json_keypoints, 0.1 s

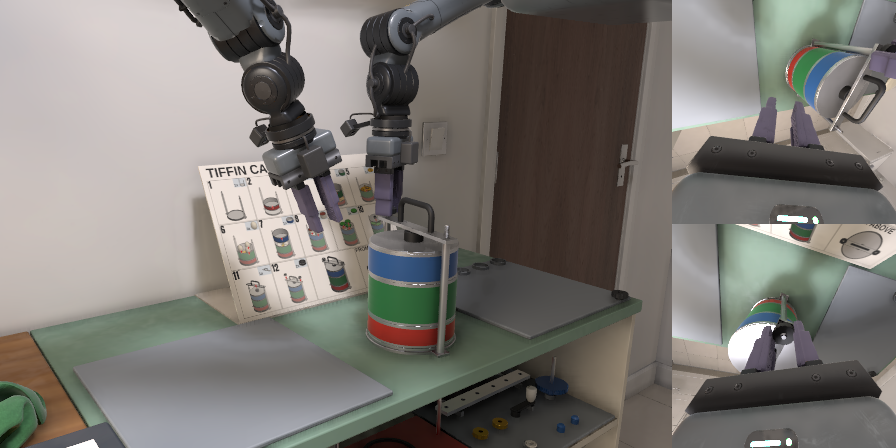R 384 7 209, 0 0 -100, 42 -91 0, 29. L 322 190 223, -5 -37 -93, -13 -92 37, 24. Base. Camera -370 693 414, 78 -59 -23, -60 -80 1
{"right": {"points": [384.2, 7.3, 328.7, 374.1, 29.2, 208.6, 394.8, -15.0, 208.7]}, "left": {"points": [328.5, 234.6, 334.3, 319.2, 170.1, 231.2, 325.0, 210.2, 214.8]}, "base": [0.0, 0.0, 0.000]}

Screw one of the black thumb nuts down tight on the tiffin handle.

{"right": {"points": [385.3, 7.9, 328.7, 385.4, 17.7, 208.7, 385.3, -2.3, 208.8]}, "left": {"points": [329.0, 234.6, 334.4, 319.8, 170.0, 231.3, 325.6, 210.2, 214.9]}, "base": [0.1, 0.0, 0.000]}
